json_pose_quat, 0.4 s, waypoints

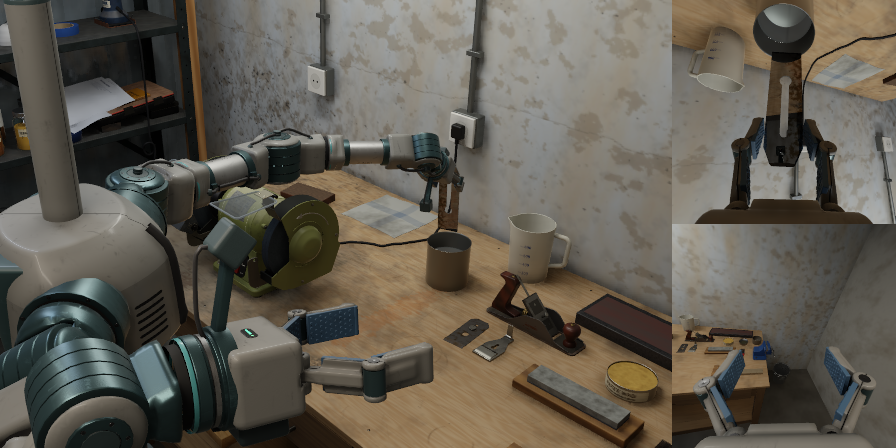R 384 -466 693, 90 43 -7, 43 -87 26, 96. L 633 724 286, 37 67 -64, -88 47 -1, 50. Base. Camera 333 -936 1028, 2 89 -45, 100 -2 0
{"right": {"position": [0.384, -0.466, 0.693], "rotation": [0.061, -0.688, -0.252, -0.678], "gripper": 0.096}, "left": {"position": [0.633, 0.724, 0.286], "rotation": [0.365, -0.468, 0.776, 0.214], "gripper": 0.050}, "base": [0.000, 0.000, 0.000]}

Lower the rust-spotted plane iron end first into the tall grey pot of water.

{"right": {"position": [0.384, -0.467, 0.693]}, "left": {"position": [0.633, 0.723, 0.286], "rotation": [0.365, -0.465, 0.778, 0.213], "gripper": 0.040}}
